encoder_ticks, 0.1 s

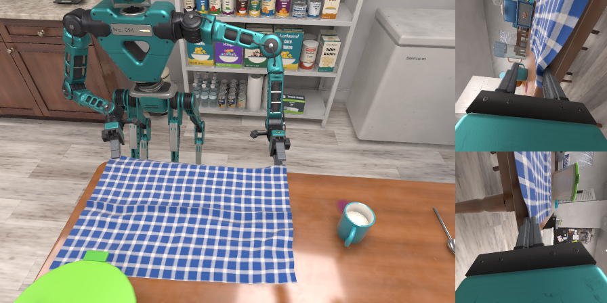R joints 5 23 -54 113 -41 -46 152, 436 -24 7, 91 30 -30, 29 9 95, 2. L joints 61 81 -126 79 99 60 91, 436 578 24, 99 9 -7, -7 0 -100, 50. Torso joints 134. Camera 1163 449 761, -72 -6 -69, -9 100 1
2104,2315,1429,3334,1587,1526,3782,2,2742,2970,618,2951,3174,2732,3086,50,134

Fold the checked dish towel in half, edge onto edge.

2104,2315,1429,3334,1588,1526,3782,0,2741,2975,618,2957,3172,2733,3085,50,134
